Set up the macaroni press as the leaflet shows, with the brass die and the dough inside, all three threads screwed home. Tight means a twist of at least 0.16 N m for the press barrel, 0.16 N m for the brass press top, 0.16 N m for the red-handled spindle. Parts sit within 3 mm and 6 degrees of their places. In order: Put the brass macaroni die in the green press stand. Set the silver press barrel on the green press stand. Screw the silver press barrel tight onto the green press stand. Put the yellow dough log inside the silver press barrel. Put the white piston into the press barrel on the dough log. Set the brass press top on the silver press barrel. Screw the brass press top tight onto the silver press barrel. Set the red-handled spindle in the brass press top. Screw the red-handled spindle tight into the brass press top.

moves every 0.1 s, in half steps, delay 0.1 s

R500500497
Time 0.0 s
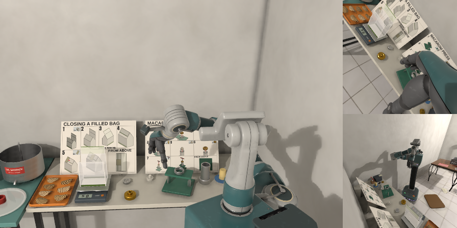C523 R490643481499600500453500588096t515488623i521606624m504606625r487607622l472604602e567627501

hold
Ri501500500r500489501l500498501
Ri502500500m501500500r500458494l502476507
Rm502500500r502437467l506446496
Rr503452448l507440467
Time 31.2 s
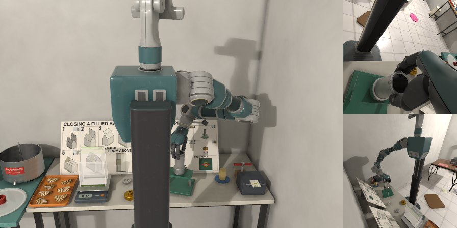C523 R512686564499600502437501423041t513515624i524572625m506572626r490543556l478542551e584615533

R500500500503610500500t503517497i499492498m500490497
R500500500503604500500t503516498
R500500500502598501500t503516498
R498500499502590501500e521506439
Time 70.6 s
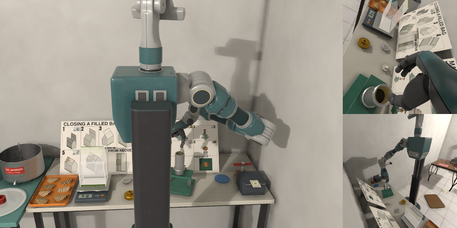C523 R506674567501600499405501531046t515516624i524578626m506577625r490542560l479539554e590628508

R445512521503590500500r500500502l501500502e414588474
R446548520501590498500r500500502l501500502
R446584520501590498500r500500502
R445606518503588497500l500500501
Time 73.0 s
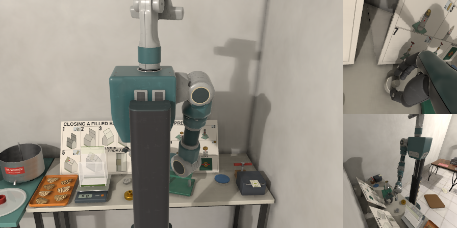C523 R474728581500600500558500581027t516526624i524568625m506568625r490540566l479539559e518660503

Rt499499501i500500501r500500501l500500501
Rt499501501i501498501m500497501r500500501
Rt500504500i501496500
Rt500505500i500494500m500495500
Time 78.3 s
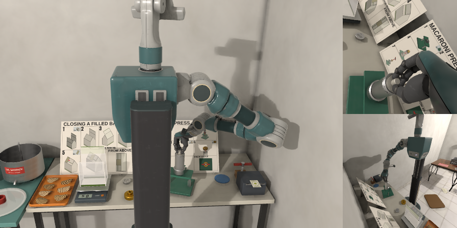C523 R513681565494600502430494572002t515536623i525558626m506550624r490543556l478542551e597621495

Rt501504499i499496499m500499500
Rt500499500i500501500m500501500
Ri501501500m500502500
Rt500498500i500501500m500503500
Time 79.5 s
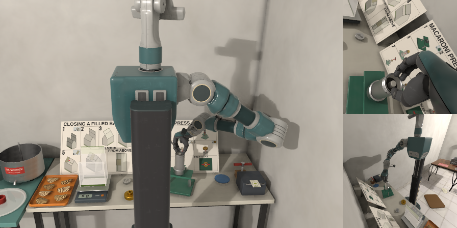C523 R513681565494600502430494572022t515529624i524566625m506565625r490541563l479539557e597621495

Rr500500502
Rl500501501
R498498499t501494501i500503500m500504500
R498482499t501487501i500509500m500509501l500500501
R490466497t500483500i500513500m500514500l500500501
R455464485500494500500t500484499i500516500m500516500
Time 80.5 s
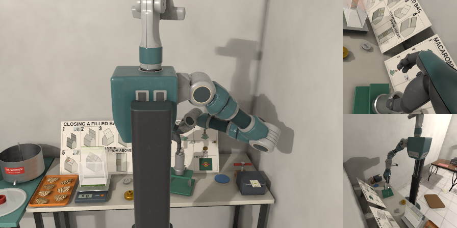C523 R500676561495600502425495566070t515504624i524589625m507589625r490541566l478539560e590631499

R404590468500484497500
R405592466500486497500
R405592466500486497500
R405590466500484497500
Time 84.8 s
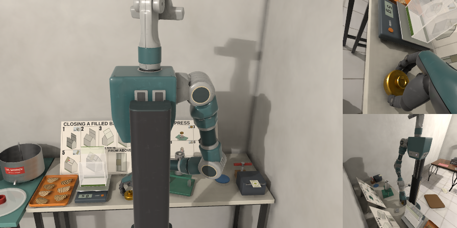C523 R451731544500600500410500543051t516514624i524579625m506580625r490540560l479539554e544659499

R503474500500498500500
R516452506500484500500
R539426515500462500500r500501498l500501499
R562410526500446500500
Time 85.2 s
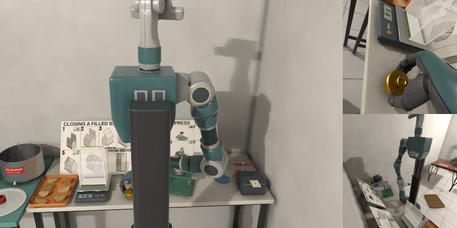C523 R452726544500600500408500539051t515514624i524579626m506580625r490541558l479540552e548657502

R573406528497438500500
R574406527497432500500r499501499l500501499
R576404525497430500500
R576404525497432500500
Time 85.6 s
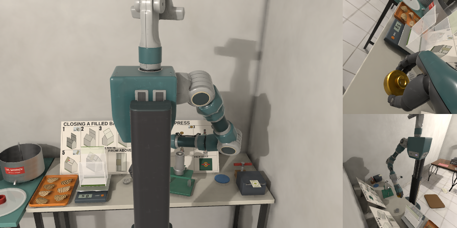C523 R467707550500600501400500496051t515514624i524579626m506580625r490542556l478541551e566642523

R576404525497432500500
R576404525497430500500
R576404525497430500500
R580410527497426500500
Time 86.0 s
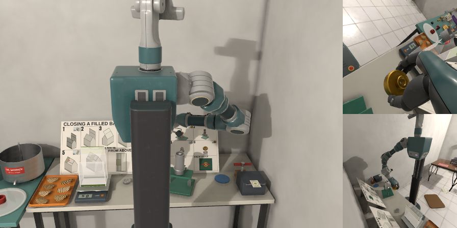C523 R484687555500600501415501448051t515514624i524579626m506580625r490542556l478542551e575626535

R586424529497422500500
R584448528498424499500
R579476525498428499500
R562498519498442499500
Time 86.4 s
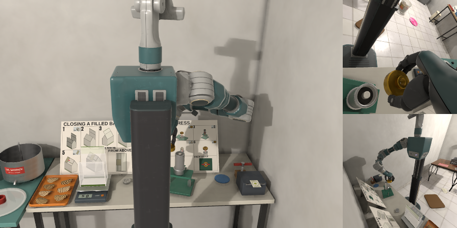C523 R502672562499600501454500411051t515514624i524579626m506580625r490542556l478542551e578616541

R542508512498462499500
R522508505500478497500
R507502501
hold
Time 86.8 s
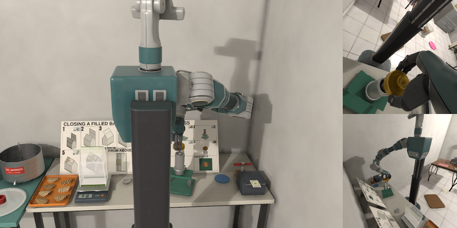C523 R512673565500600500484500401051t515514624i524579626m506580625r490542556l478542551e577614543

R498498499
hold
R500504497
R503516497
R504526495
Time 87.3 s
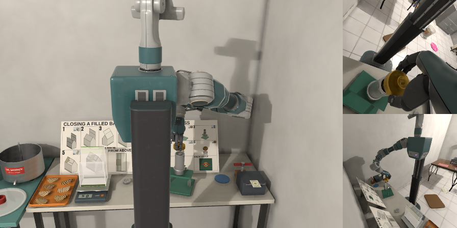C523 R513673565500600500485500401051t515514624i524579626m506580625r490542556l478542551e577614543

R502526494
R500522494
R500520497
R498516499
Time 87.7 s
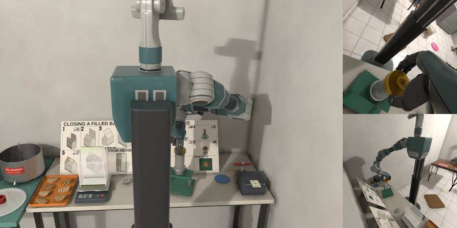C523 R514679565500600500485500401051t515514624i524579626m506580625r490542556l478542551e576616542

R497512497
R497508497
hold
hold
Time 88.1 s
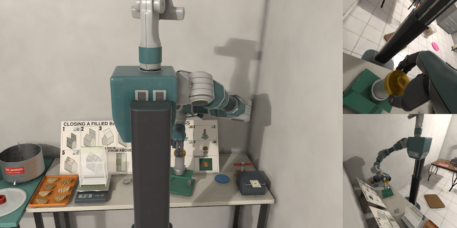C523 R513682565500600500485500401051t515514624i524579626m506581625r490542556l478542551e576617542

R498500499500522500500t501525495i499487498m500487497r500501500
R500502497500550500500t501522496i499488498m500488498
R500502497500580500500t500520497i499489499m500489498
R500502497500602500500t501519497i499490499
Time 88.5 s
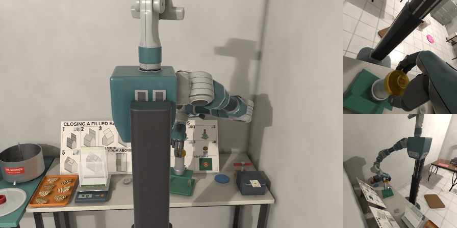C523 R513682565500600500468500405051t514514624i524579626m506581625r490543556l478542551e578617539

R500502497501614498500t501518497e565480427
R500502497501616498500t502517498i499491499m500490498
R498502499503612500500t502516498
R500502500503608500500
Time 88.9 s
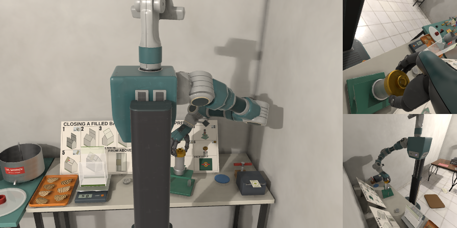C523 R513682564501600499410501456051t514514624i524580626m507581625r490543556l478542551e591614525

R500502500503600500500t502516498
R498502499503592500500e523498443
R498502499501586498500i498491499e508530433
R500502497501584498500t501516498m499491499e498546432
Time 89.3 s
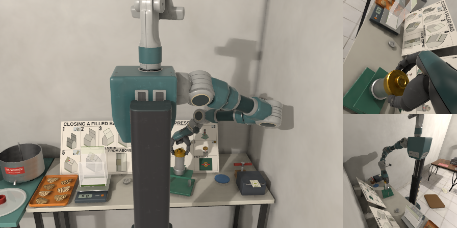C523 R512682564500600499404501527052t515513624i524579626m507581625r490543556l478542551e598610513

R500504497501584498500
R497504497503588497500
R497504497503600497500
R497504497501612498500
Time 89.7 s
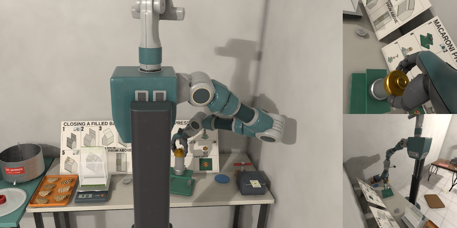C523 R512682564500600499438501578052t515513624i523580626m506581625r490543556l478542551e596622501

R498504499500618497500
R497504497500610497500
R497504497501586496500
R498504496500558497500
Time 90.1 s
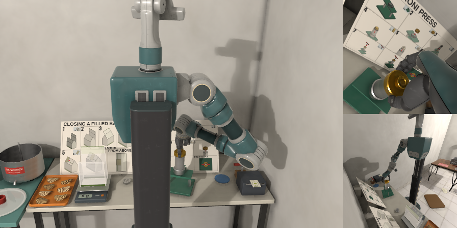C523 R512682565499600499514501599052t515513624i523580626m506581626r490543556l478542551e576645491

R498504496498530499500
hold
hold
R503502497498496499500t502513498i499493499m500492498
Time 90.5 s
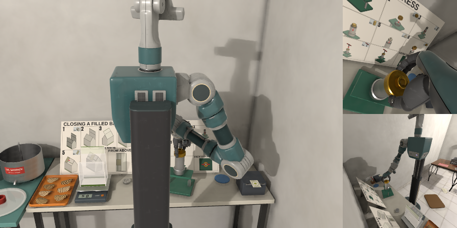C523 R512682565499600500540501592052t515513624i523580626m506581626r490543556l478542551e566651490

R504502498500490500500t500505500i500497500m500497500
R504502498500476500500t499500500i500501500m500501500
R504502498499456502500t498500500m500502500
R503502500497426500500t498499500i500502500m500503500
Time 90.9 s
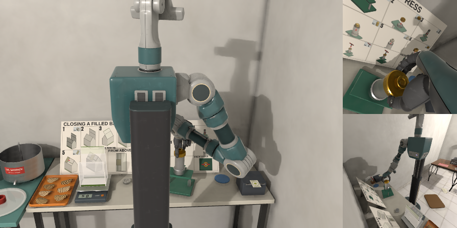C523 R513682565499600500531501595054t516511624i524580626m506581626r490543556l478542551e570649490

R500500500500400500500t499499500i500502500m500503500e613398528
R497500500500386500500t499496500i500504500m500505500
R497500497499386502500t500495500i500505500r500500503l500499501
R497496497500398503500t500497500r500498506l501498505
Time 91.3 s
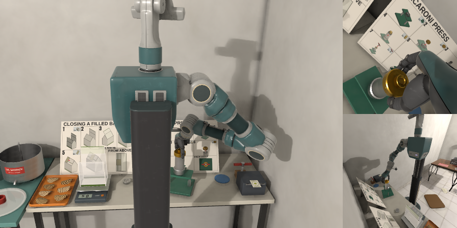C523 R513683565501600499466501594060t515509624i523583626m506585626r490543556l478542551e590631495

R498496499500410503500r501496505l500498504
R498498499500416503500r500498505l500500504
R498498499499418504500r500499505l501499504
R498498499499418504500r500501503l501499504
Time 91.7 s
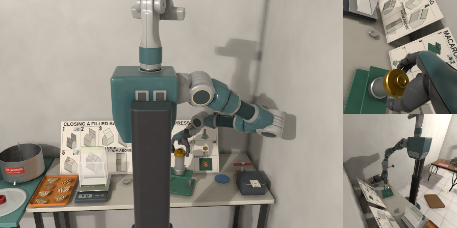C523 R513683565501600499418501557066t515506624i523587626m506587625r490540562l478540555e598615507

R498498499499412502500t500501500r500500502
R495498496499402502500
R494498495499392502500
R495498496497386500500
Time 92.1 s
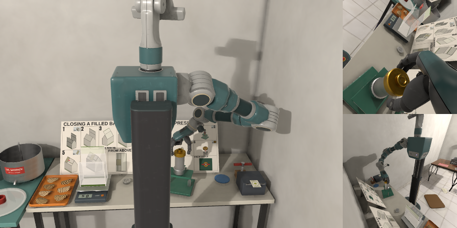C523 R513683565500600500401500488065t515506624i523587626m506587625r490540566l479539559e594616517

R497498497497384500500
R497498495497384500500e438508581
R498498496497392500500
R500498497498414499500e453494557
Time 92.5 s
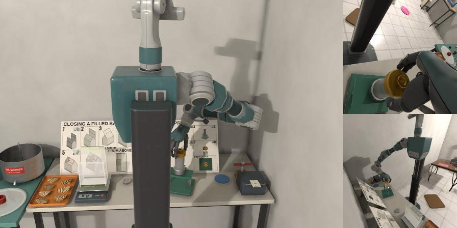C523 R513683564499600500443500418065t515507624i523587626m506587625r490540566l479539559e582620533

R500498497498442499500
R500498497498472499500
hold
hold
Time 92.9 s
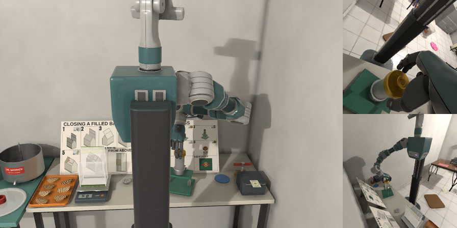C523 R513683564499600499484499401065t515507624i523587626m506587625r490540566l479539559e575619541

R497498497501504498500t500502500i500499500m500498500
R497496497504512498500t500507500i500493500m500493500
R497496497503526500500t500512500i500489500m500488500
R497498497500544500500t500512500i500489500m500488500
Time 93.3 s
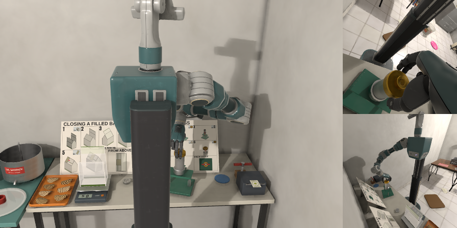C523 R513683564500600500481500402060t515509624i523585626m506584626r490540566l479539559e576619540

R497500497500574500500t501500500i500495500m500494500
R498500499503600500500t501505500i500499500m500498499r500500499
R500500500503612500500t501512499i499497499m500496498r500500497l500501498
R502500501503614500500t502517498i499495499m500494498l501500497e564472426
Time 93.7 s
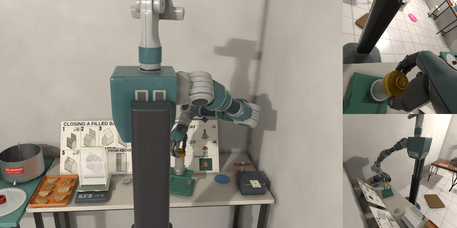C523 R513683564501600500435501424054t514510625i524579626m506579626r490540566l479539559e584619531

R500500500503612500500r500500497l501500497
R500500500503610500500t502515498i499492499m500491498r500500497l501501498
R500500500504604501500i499491499r500500497l500500498
R498498499504596501500r500500497l500500498e520506430
